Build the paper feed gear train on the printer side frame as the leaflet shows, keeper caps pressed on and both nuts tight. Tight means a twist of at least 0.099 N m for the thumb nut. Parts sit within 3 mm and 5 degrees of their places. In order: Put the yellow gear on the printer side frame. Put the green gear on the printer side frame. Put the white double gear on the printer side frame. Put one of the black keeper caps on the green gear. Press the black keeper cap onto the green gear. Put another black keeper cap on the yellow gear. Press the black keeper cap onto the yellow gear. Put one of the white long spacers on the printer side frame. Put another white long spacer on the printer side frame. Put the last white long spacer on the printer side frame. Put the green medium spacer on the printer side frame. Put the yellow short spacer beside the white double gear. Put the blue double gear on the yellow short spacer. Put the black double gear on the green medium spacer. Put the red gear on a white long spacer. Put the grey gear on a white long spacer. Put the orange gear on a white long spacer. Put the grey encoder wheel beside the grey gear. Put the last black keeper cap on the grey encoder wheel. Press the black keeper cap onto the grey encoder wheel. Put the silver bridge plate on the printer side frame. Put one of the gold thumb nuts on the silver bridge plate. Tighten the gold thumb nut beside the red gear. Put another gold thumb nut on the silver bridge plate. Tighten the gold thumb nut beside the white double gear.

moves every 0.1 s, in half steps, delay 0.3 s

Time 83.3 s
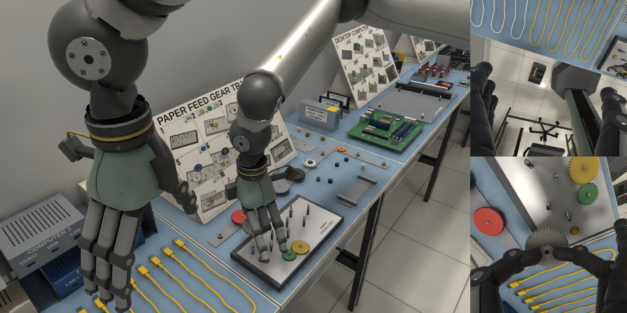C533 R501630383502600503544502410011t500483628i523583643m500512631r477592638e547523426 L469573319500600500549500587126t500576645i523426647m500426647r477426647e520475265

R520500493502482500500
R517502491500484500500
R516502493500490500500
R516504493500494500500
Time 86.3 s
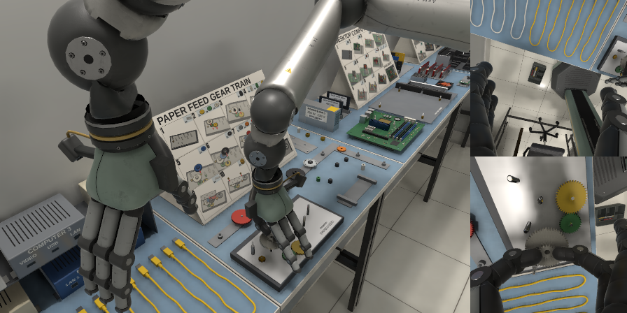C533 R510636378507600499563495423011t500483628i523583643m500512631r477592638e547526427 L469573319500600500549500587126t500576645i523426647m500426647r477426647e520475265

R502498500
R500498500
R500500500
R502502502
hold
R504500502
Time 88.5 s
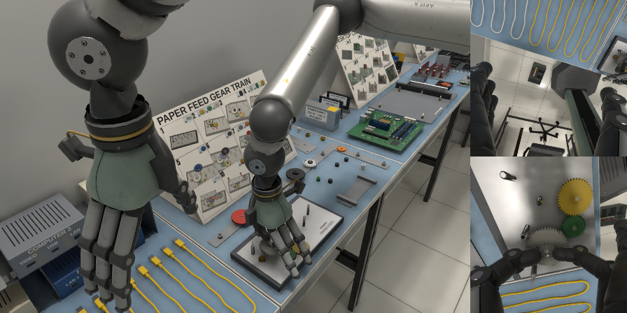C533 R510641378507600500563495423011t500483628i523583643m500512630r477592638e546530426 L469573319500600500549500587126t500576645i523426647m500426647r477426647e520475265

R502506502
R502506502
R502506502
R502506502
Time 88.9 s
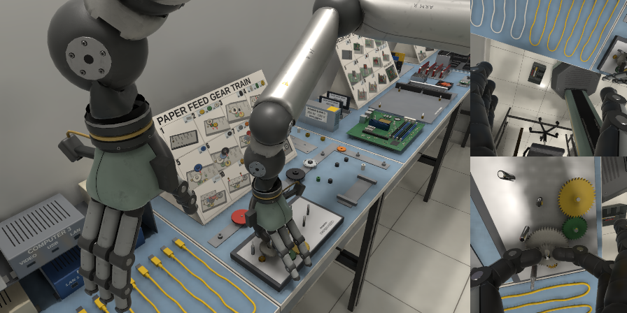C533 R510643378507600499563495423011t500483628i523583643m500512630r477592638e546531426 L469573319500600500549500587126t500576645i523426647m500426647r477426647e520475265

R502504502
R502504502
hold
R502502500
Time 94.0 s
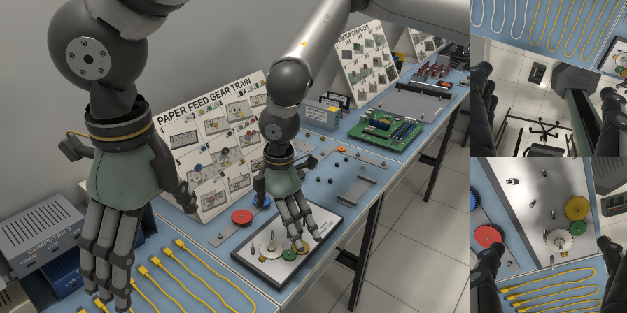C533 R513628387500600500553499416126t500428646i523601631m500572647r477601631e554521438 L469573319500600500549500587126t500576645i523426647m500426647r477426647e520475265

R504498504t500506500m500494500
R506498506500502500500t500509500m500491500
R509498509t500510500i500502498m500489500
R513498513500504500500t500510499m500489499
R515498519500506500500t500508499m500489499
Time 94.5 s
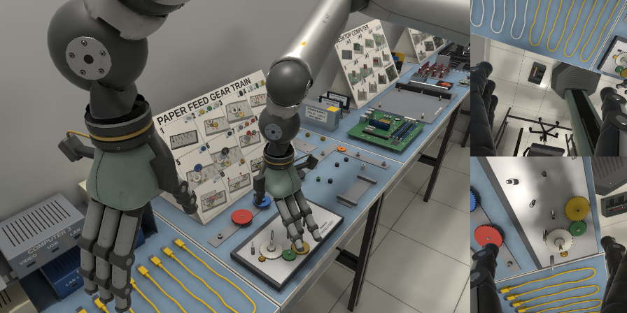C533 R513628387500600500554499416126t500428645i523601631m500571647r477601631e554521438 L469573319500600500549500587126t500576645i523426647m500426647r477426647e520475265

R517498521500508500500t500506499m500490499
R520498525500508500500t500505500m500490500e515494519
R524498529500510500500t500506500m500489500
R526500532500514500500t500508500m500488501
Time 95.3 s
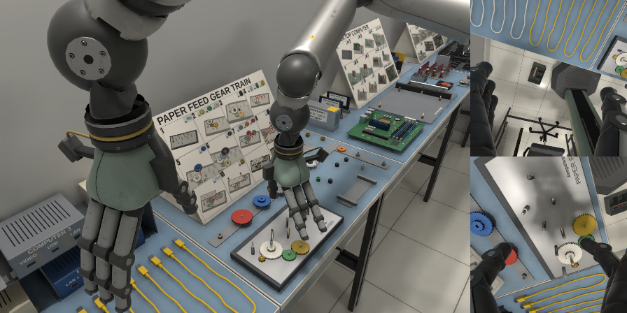C533 R520628396500600500542499409080t500446645i523600631m500544647r477601631e561521449 L469572319500600500549500587126t500576645i523426647m500426647r477426647e521475265

R537502546500526498500t500509500m500488500
R535502548500528498500t500509500m500489500e538502536
R535502550500530500500t500509500m500495500e543502539
R537502550500532500500t500510500m500496500e549504541
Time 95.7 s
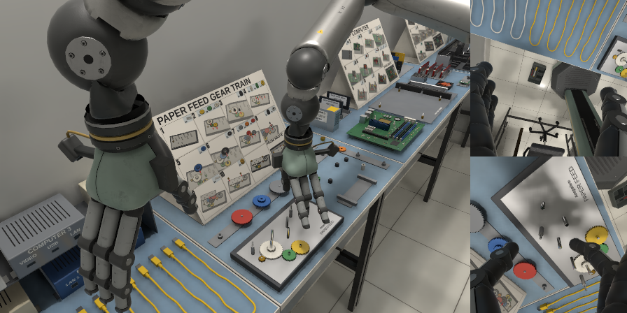C533 R526629404500600499528499404060t500454645i523600631m500532647r477601631e567522456 L469573319500600500549500587126t500576645i523426647m500426647r477426647e520475265

R541502550498534500500t500512500e552506539
R541502552498534500500t500512500m500498500
R539498552500532500500t500503500m500498500
R539498550500532500500t500503499i500501499m500493498r500500499
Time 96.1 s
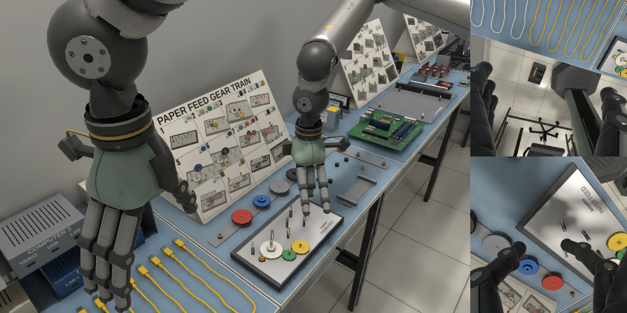C533 R534629415500600498506498400041t500464645i523600631m500523647r477601631e577522464 L469572319500600500549500587126t500576645i523426647m500426647r477426647e520475265

R537498548500530500500t500503500i500502498m500499500r500502498
R537498550500528500500
R537500550500526500500t500504499i500502498m500498499r500503497
R537502544500522500500t500502500i500503497m500502501r500503497e551504519
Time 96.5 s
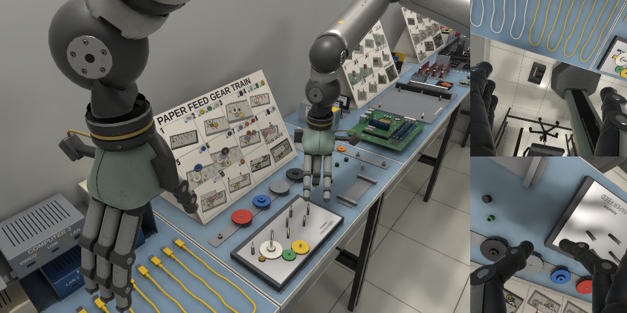C533 R542629425500600497482497402030t500472645i523600631m500520646r477600631e590524472 L469572319500600500549500587126t500576645i523426647m500426647r477426647e520475265

R535506542500520500500t500503500i500504496r500504496e549504515
R533510540500518500500i500504496m500503501r500504496e545510513
R530516534500514500500i500503498e539516512
R526522528500508500500e529518508
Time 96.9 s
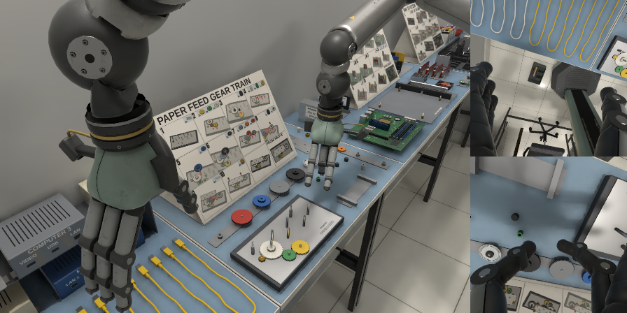C533 R550630436499600497463497407025t500475645i523599632m500518646r477599633e603525478 L469572319500600500549500587126t500576645i523426647m500426647r477426647e520475265

R519528523i500504496e523530509
R513530515i500502498e514536507
R511532509r500504496
R506526504
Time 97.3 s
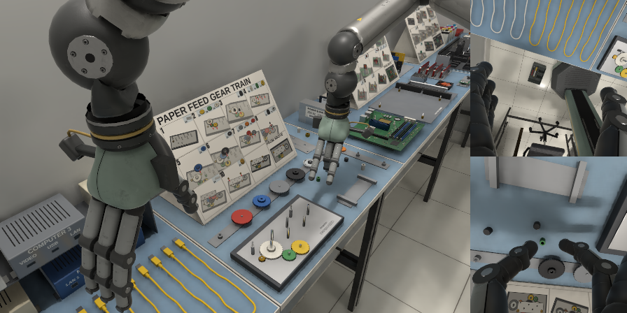C533 R556634443499600497454497412025t500477645i523601631m500520647r477599633e612528480 L469572319500600500549500587126t500576645i523426647m500426647r477426647e520475265

R506520504
R506518504
R504514504r500504496
R502508502
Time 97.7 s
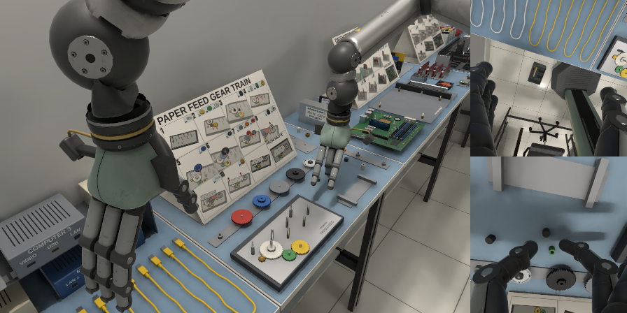C533 R558641446499600497454497412025t500478645i523603629m500521647r477598633e615534481 L469572319500600500549500587126t500576645i523426647m500426647r477426647e520475265

R502504500
hold
Rr500504496
hold
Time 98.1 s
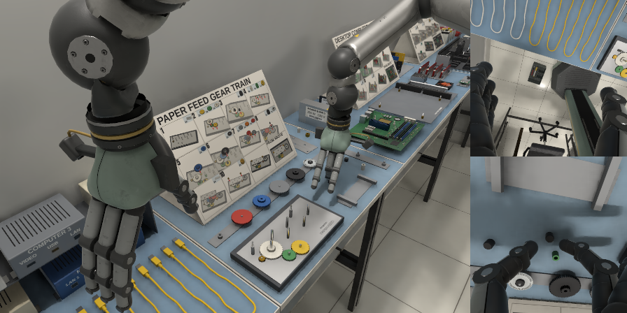C533 R558643447499600497454497412025t500478645i523603629m500521647r477598633e615536482 L469572319500600500549500587126t500576645i523426647m500426647r477426647e520475265

hold
hold
Rr500504496
hold
R500498498
hold
Rr500504496
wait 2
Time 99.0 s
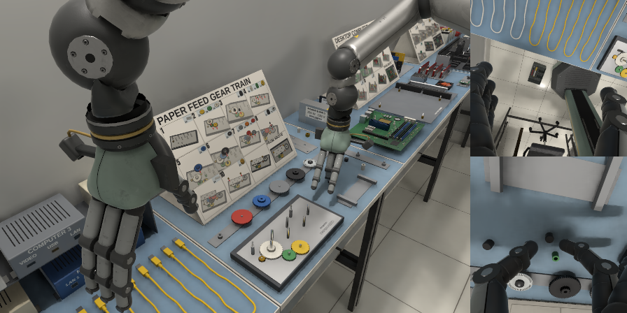C533 R558644447499600497454497411025t500478645i523603629m500521647r477598634e615536482 L469572319500600500549500587126t500576645i523426647m500426647r477426647e520475265

R502502498
R502504496
R502506496r500504497
R502508496
R502508498
R502510498r500504496
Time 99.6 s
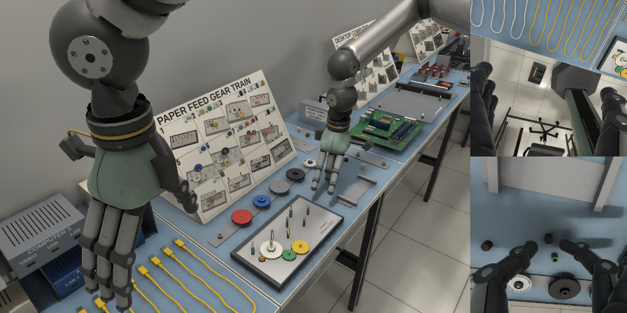C533 R558644447499600497454497411025t500478645i523603629m500521647r477597634e614536482 L469572319500600500549500587126t500576645i523426647m500426647r477426647e520475265

R502510498
R502506498r500504497
R500502498
hold
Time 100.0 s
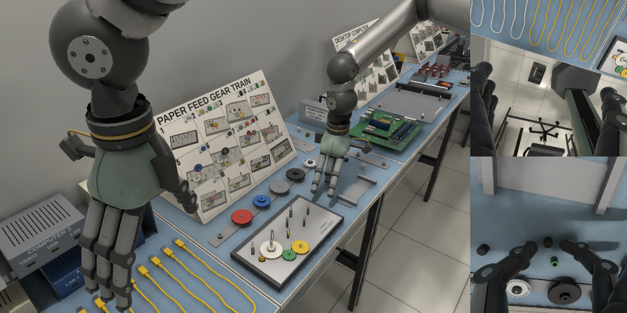C533 R558647446499600497453497412025t500478645i523603629m500521647r477599632e613538481 L469572319500600500549500587126t500576645i523426647m500426647r477426647e520475265

R502500500r500501499
R502502500
hold
R502500498
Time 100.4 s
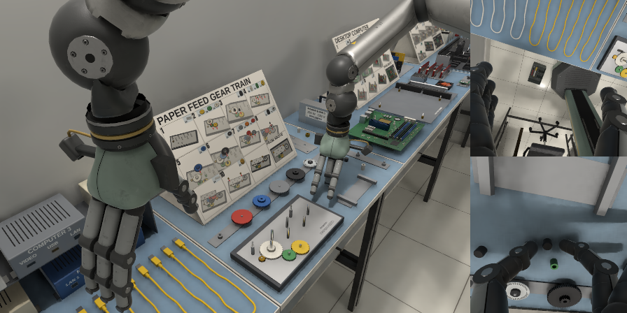C533 R558648446499600497454497412025t500478645i523603629m500521647r477603629e613538481 L469572319500600500549500587126t500576645i523426647m500426647r477426647e520475265

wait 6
Rt500503500m500497500
Rt500505500m500495500
R500498498m500495500
Rt500505500m500495500
Rt500505500m500495500
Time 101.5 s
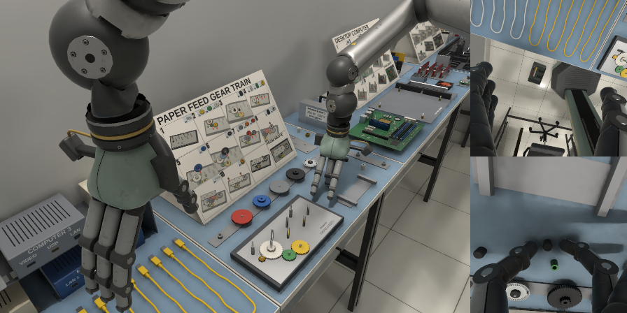C533 R558648446499600497454497411025t500478645i523603629m500520647r477602629e613538481 L469572319500600500549500587126t500576645i523426647m500426647r477426647e520475265

R502498500t500505500m500495500
Rt500505500m500494500
Rt500505500m500494500
Rt500503499i500499501m500495498r500499501
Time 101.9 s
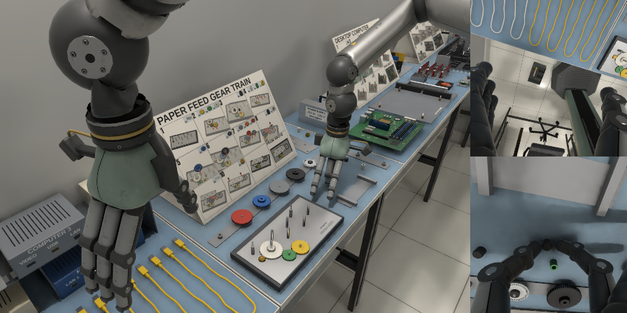C533 R558648446499600497454497411014t500483645i523603629m500514647r477602629e613538481 L469572319500600500549500587126t500576645i523426647m500426647r477426647e520475265

Rt500505497i500494505m500491495r500495504
Rr500494505
Rt500508497i500494505m500489496r500494505
Ri500494505r500494505
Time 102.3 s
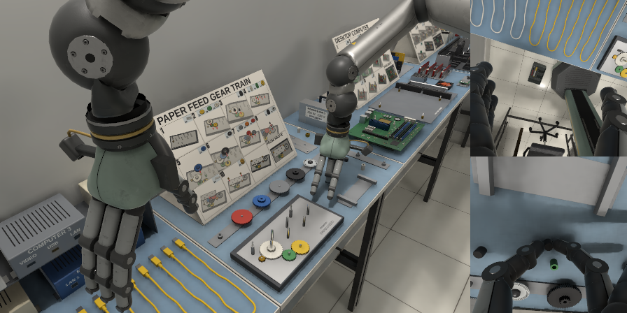C533 R558648446499600497454497412009t500486646i523603629m500512648r477602629e613538481 L469572319500600500549500587126t500576645i523426647m500426647r477426647e520475265

Rt500507498i500494505m500490497r500494505
Ri500493505r500493505
Ri500495503m500489496r500496503
Ri500498501r500499501
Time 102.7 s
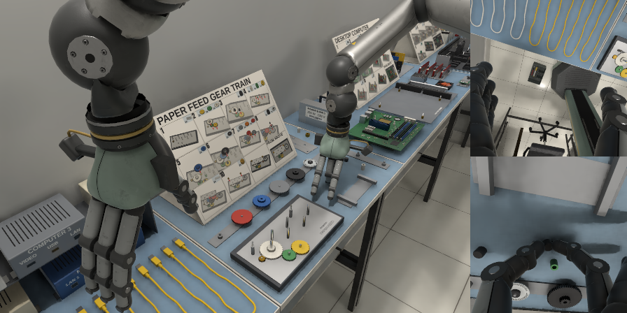C533 R558648446499600497454497412007t500487645i523595635m500512647r477595635e613538481 L469572319500600500549500587126t500576645i523426647m500426647r477426647e520475265

Ri500497502r500499500
Ri500496502r500500499
hold
hold
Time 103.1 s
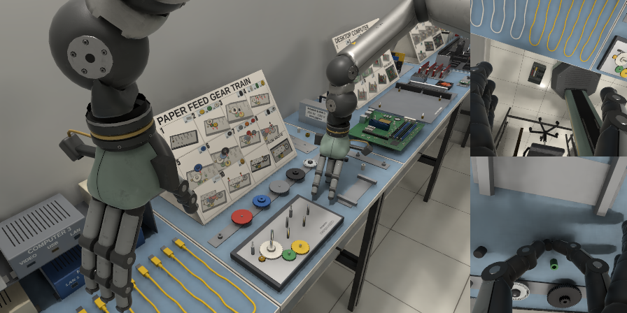C533 R558648446499600497454497412007t500487645i523589639m500512647r477591639e613538481 L469572319500600500549500587126t500576645i523426647m500426647r477426647e520475265

Rt500504499m500493498r500503498
Rt500501500i500502499m500499500r500502499
Rt500499500m500501500r500501499
hold
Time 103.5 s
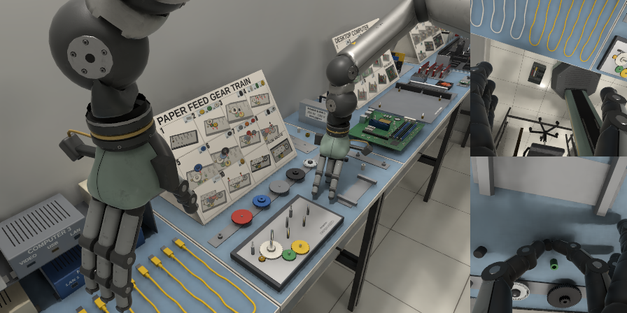C533 R558648446499600497454497412007t500486645i523585641m500512647r477586642e613538481 L469572319500600500549500587126t500576645i523426647m500426647r477426647e520475265

Rt500499499m500501499
Rt500499500r500498501
Rt500496500i500501499m500505500r500499501
Rt500491500i500508495m500508500r500506496
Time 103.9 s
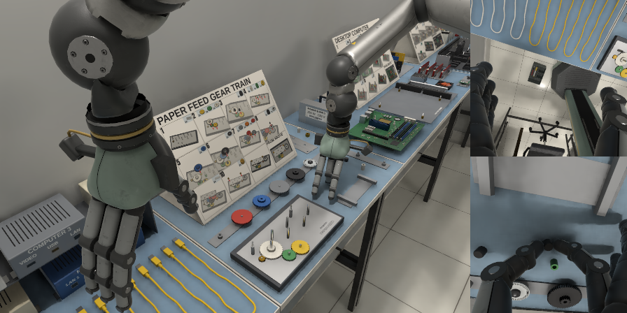C533 R558648446499600497454497412011t500485645i523587641m500513647r477587641e613538481 L469572319500600500549500587126t500576645i523426647m500426647r477426647e520475265

Rt500493500i500511492m500506500r500513491
Rt500496500i500511492r500510493
Ri500508493r500509493
Ri500506495r500506495
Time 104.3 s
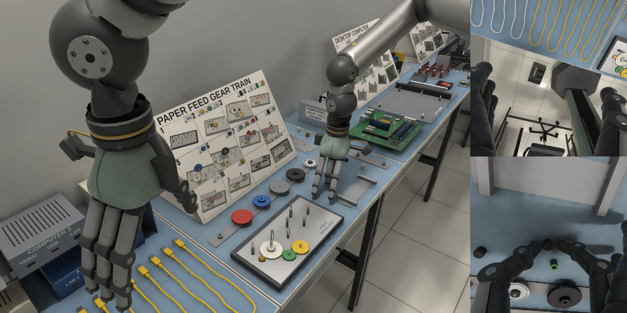C533 R558648446499600497454497412020t500480645i523591638m500518647r477589640e613538481 L469572319500600500549500587126t500576645i523426647m500426647r477426647e520475265

hold
Rr500504496
hold
Rr500502498
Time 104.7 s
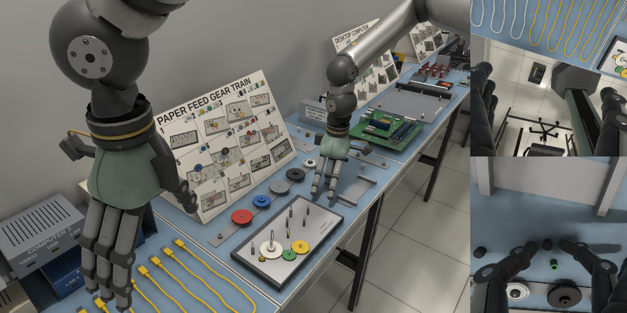C533 R558648446499600497454497412025t500478645i523601630m500520647r477599632e613538481 L469572319500600500549500587126t500576645i523426647m500426647r477426647e520475265

hold
R502496500r500503498
R502492500r500504496
R502488500r500503497
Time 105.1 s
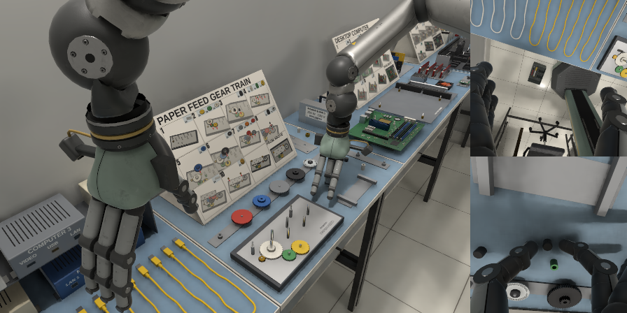C533 R558648446499600497454497412025t500478645i523602629m500520647r477600632e613538481 L469572319500600500549500587126t500576645i523426647m500426647r477426647e520475265

R502486500r500502498
R502484498
R502484498
R500486498
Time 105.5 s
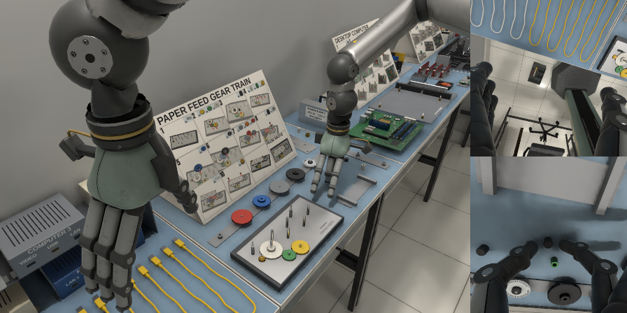C533 R558646446499600497454497411025t500478645i523602629m500520647r477603629e614537482 L469572319500600500549500587126t500576645i523426647m500426647r477426647e520475265

R500488498
hold
hold
hold
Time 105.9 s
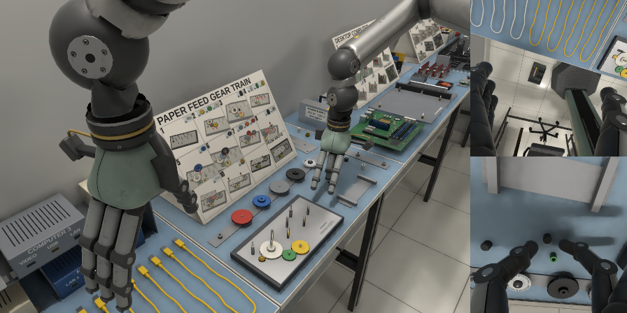C533 R558643446499600497454497411025t500478645i523602629m500520647r477603629e614536482 L469572319500600500549500587126t500576645i523426647m500426647r477426647e520475265

Rt500499500m500501500
Rt500488504m500512503
Rt500471505m500531504
Rt500455502m500541502
Rt500457497m500540497
Rt500471495m500529495
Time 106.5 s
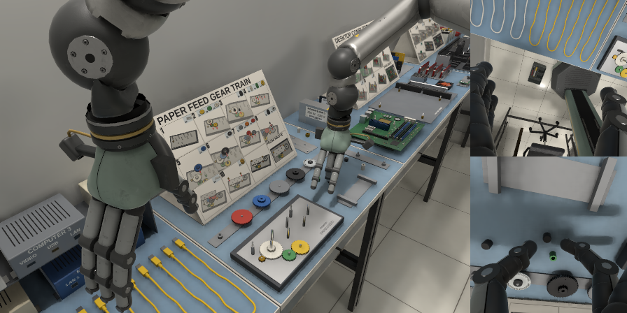C533 R558643446499600497454497412035t500473647i523602629m500526649r477603629e614536482 L469572319500600500549500587126t500576645i523426647m500426647r477426647e520475265

Rt500483495
Rt500490497
hold
hold
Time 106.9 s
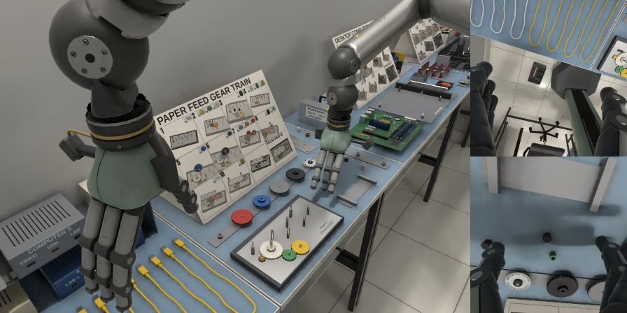C533 R558643446499600497454497412121t500431647i523602629m500570648r477603629e614536482 L469572319500600500549500587126t500576645i523426647m500426647r477426647e520475265

Rt500502500m500497500
R502500500t500507500m500494500
Rt500510500m500491500
R502500500500502500500t500511500m500490500
R502502500t500510499m500489499
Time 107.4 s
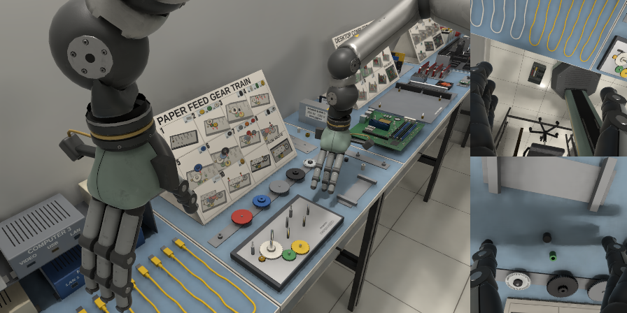C533 R558643446499600497454497411126t500425645i523602629m500572647r477603629e614536482 L469572319500600500549500587126t500576645i523426647m500426647r477426647e520475265

R502504500t500508499m500489499
R502504500500502500500t500506500m500489500
R502502500t500506500m500490500
R502504500t500506500m500489500
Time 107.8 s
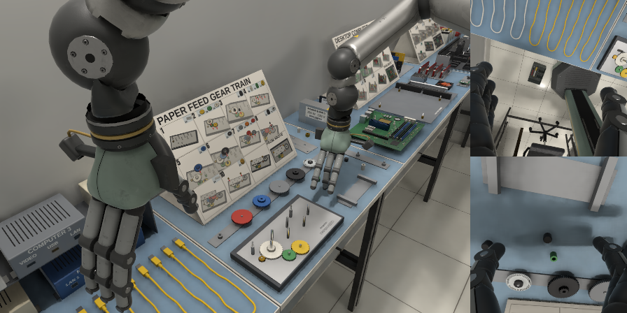C533 R558644446499600497453497412104t500438645i523602629m500559647r477603629e614536482 L469572319500600500549500587126t500576645i523426647m500426647r477426647e520475265

R502506500500502500500t500508500m500488495
R502506500t500508500m500488490
R500504500500502500500t500509499m500489486
R502504500t500509497m500490488
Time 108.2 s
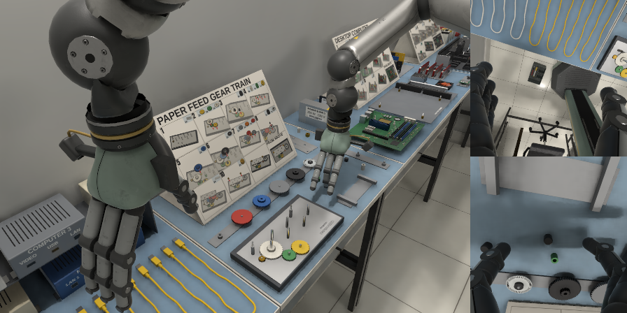C533 R558645446499600497452497412085t500444645i523602629m500547646r477603629e614537482 L469572319500600500549500587126t500576645i523426647m500426647r477426647e520475265

R502504498500502502500t500509495m500490493
R502504498t500509491m500490497
R502504498500502500500t500509488m500494499
R502504500t500510488m500495500
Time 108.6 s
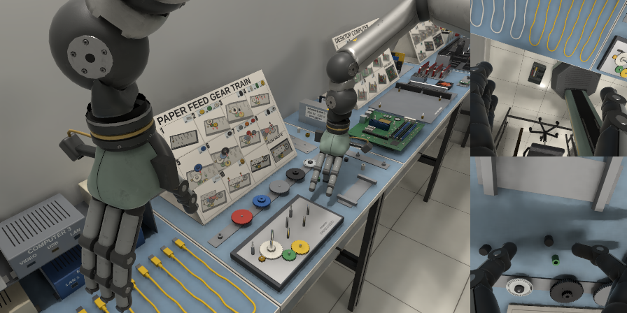C533 R558646447499600497451497413063t500452645i523602629m500533633r477603629e614538482 L469572319500600500549500587126t500576645i523426647m500426647r477426647e520475265

Rt500510492m500495500
R500502500t500508496m500496500
R500502498500502500500t500507499
R502500498t500506500
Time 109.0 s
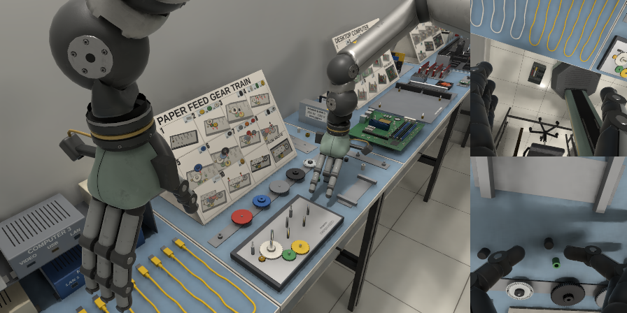C533 R558647446499600497450496414042t500464633i523602629m500524631r477603629e614538482 L469572319500600500549500587126t500576645i523426647m500426647r477426647e520475265

R502498500t500503500
Rt500503499i500498502m500497498r500497502
Rt500501500i500501500m500500501r500500501
Rt500503500m500501500
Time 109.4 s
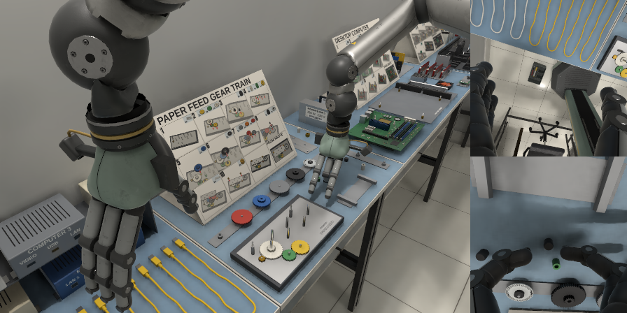C533 R558648446499600497449496414030t500473629i523602629m500521631r477603629e614539482 L469572319500600500549500587126t500576645i523426647m500426647r477426647e520475265

Rt500502500i500499500m500498500r500500501
Ri500499500m500501500r500501500
R502500498t500502500i500502498
R502502498
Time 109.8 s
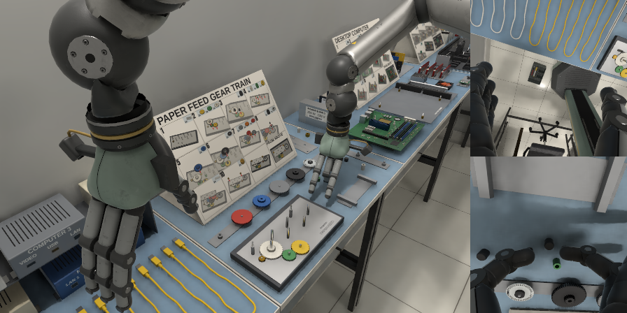C533 R558648447499600497449496414027t500476629i523602630m500520631r477602629e614539482 L469572319500600500549500587126t500576645i523426647m500426647r477426647e520475265

R502506498i500504496
R502508498i500504496
R502508498r500502498
R500508498
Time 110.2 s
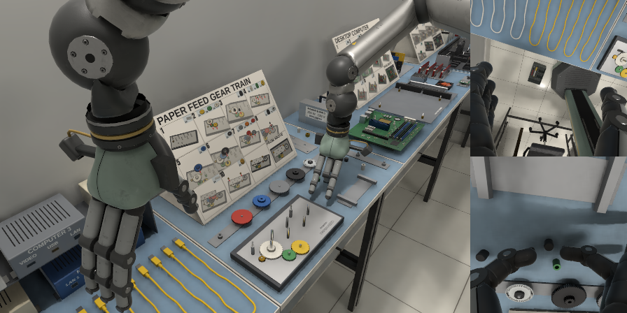C533 R558648446499600497449496414025t500477629i523600632m500520630r477601630e614539482 L469572319500600500549500587126t500576645i523426647m500426647r477426647e520475265

R500508498
R500506498
R502504498
R502502500
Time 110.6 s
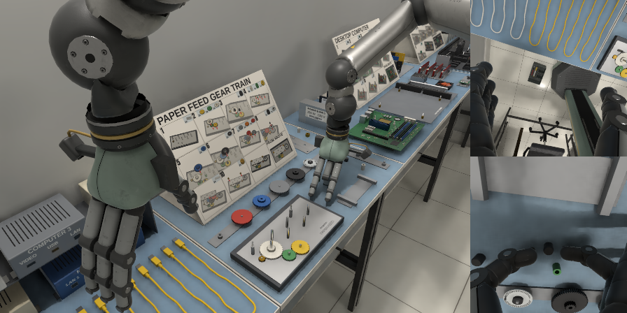C533 R558650446499600497449497414025t500478629i523599632m500521630r477601631e613540481 L469572319500600500549500587126t500576645i523426647m500426647r477426647e520475265

R502502500
R502502498
R502502498
hold
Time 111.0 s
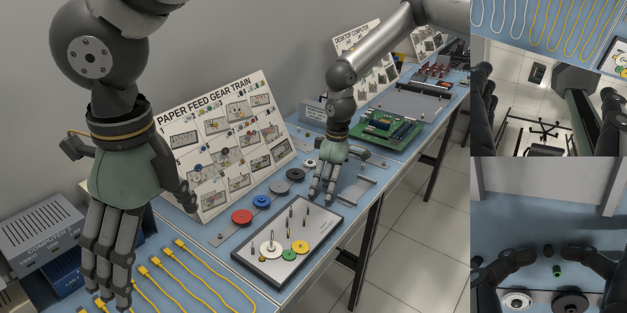C533 R558651446499600497449497414025t500478629i523599632m500521630r477601631e613540481 L469572319500600500549500587126t500576645i523426647m500426647r477426647e520475265

R500502500
hold
R502500500
R502500500
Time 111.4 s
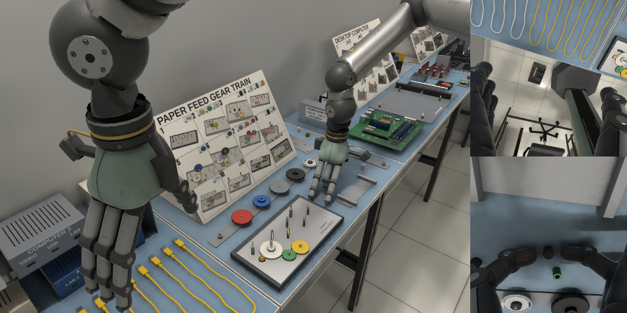C533 R558652446499600497449496414025t500478629i523600632m500521630r477601631e612541481 L469572319500600500549500587126t500576645i523426647m500426647r477426647e520475265

R502502500
hold
R502498500
R502498498
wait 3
Rt500499501
Rt500501500i500503497m500499500r500502498
Rt500504500m500495500
R500500498t500505500
Rm500495500r500502498
Rt500503500m500495500
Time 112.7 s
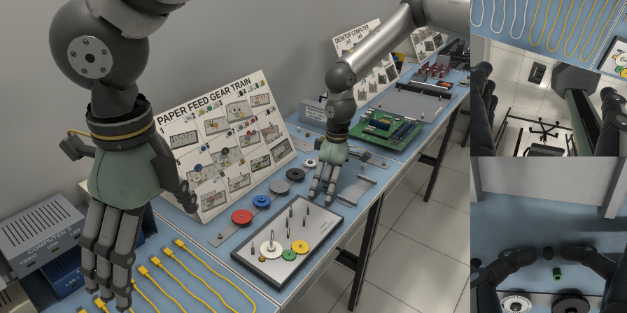C533 R558652446499600497449497414025t500478629i523599632m500521630r477601631e612541481 L469572319500600500549500587126t500576645i523426647m500426647r477426647e520475265

Rt500503500m500495500
Rm500495500
Rt500503500m500495500
Rt500499500m500499500
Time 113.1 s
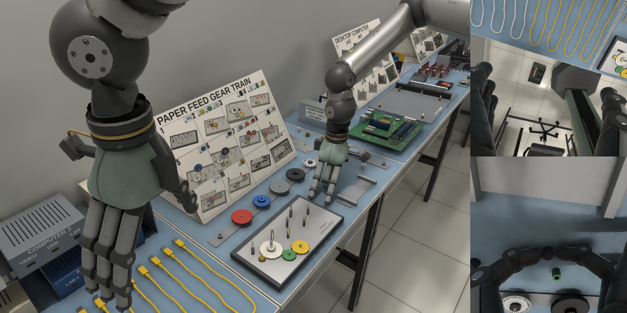C533 R558653446499600497449497414015t500482629i523599633m500515630r477600631e612541481 L469572319500600500549500587126t500576645i523426647m500426647r477426647e520475265

Rt500501499i500503498m500497498r500501499
Rt500502499i500499501m500496497r500498502
Ri500496503r500495504
Rt500503499i500494505m500495498r500494504
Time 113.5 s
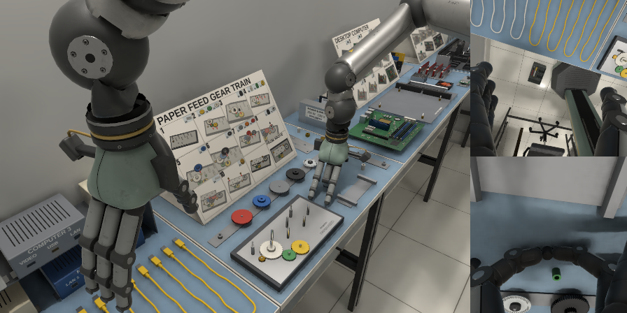C533 R558653446499600497449497414010t500484629i523599632m500511631r477600632e612541481 L469572319500600500549500587126t500576645i523426647m500426647r477426647e520475265

Ri500494505r500495504
Ri500494504r500494504
Rt500503499i500496503r500493505
Rm500495498r500495504
